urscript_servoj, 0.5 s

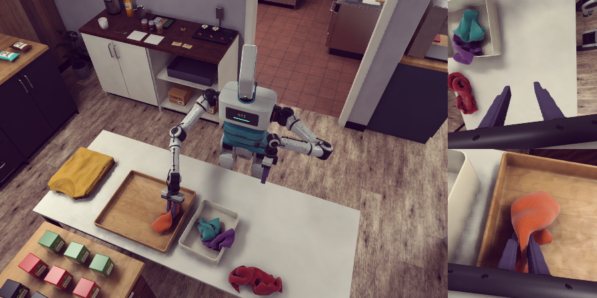R joints 67 24 -73 51 56 -58 31, 712 -240 36, 45 0 -89, -1 -100 0, 18. L joints 86 58 -65 127 87 -102 -24, 412 234 268, 27 -1 -96, -96 1 -27, 51. Torso joints 399. Base. Camera 1416 381 1721, -59 -23 -77, -36 93 -1
servoj([1.1658, 0.4195, -1.2730, 0.8962, 0.9696, -1.0210, 0.5388]) # right
rq_move(218) # right
servoj([1.4942, 1.0162, -1.1288, 2.2149, 1.5150, -1.7878, -0.4233]) # left
rq_move(153) # left
set_torso([0.399])
set_base([0.000, 0.000, 0.0000])

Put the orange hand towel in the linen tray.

servoj([1.1522, 0.3920, -1.2741, 0.8576, 0.9662, -0.9974, 0.5275]) # right
rq_move(235) # right
servoj([1.4938, 1.0139, -1.1299, 2.2100, 1.5139, -1.7878, -0.4259]) # left
